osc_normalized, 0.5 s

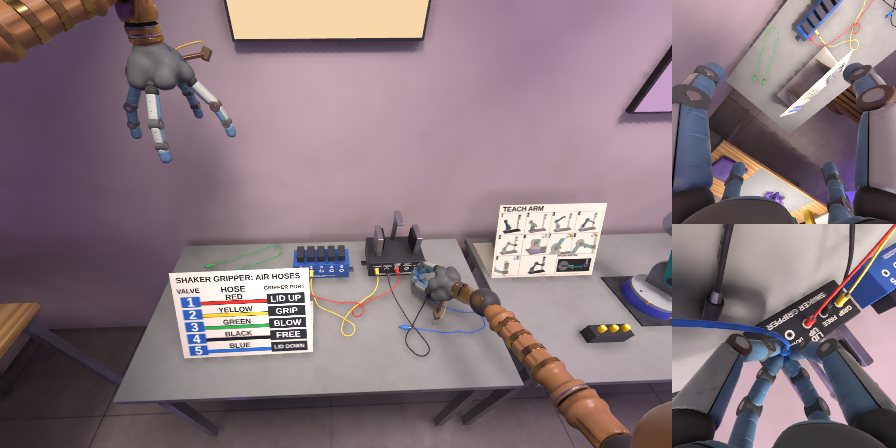R 757 -345 78, 77 40 -50, 40 31 86, 7, tips 0 -17 178, 14 7 175, -1 10 174, -10 -2 174. L 765 335 657, 0 0 -100, 0 -100 0, 195, tips 0 110 179, 110 0 179, 0 -110 179, -110 0 179. Base. Camera 120 -4 964, 72 -3 -70, -4 -100 0

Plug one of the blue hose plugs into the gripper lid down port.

[0.037, 0.171, -0.109, -0.086, -0.015, -0.037, 1.00, 0.000, 0.000, 0.000, 0.000, 0.000, 0.000, 0.000, 0.000, 0.000, 0.000, 0.000, 0.000, -0.001, 0.002, 0.000, 0.000, 0.000, 0.000, -1.00, 0.000, 0.000, 0.000, 0.000, 0.000, 0.000, 0.000, 0.000, 0.000, 0.000, 0.000, 0.000, 0.000, 0.000, 0.000]
